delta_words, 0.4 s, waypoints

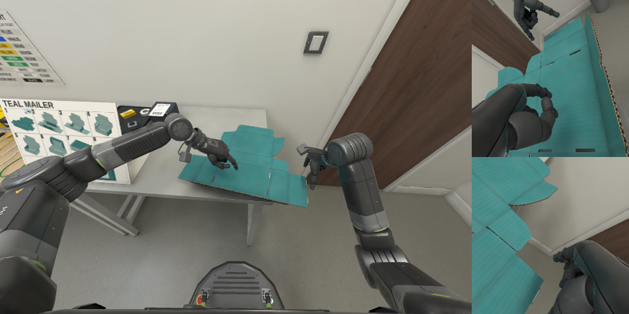R 275 489 346, -2 99 -17, 14 17 98, 71, tips 15 -12 123, 15 105 124, 6 43 74, -10 40 66, -21 39 60. L -62 476 372, 0 100 0, -99 0 -16, 0, tips 33 -78 95, 29 -109 122, 6 -40 64, -10 -38 59, -22 -37 55. Base. Camera 1383, 0 75 67, 100 0 0

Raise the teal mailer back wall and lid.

R right 35 down 2 away 59 tipaway 15 ccw 22 tipleft 2 close 1t500500500i500499500m500500501r500500499l500500500 L right 39 up 25 near 29 ccw 22t500500500i500500500m500500500r500500500l500500500 B500500500
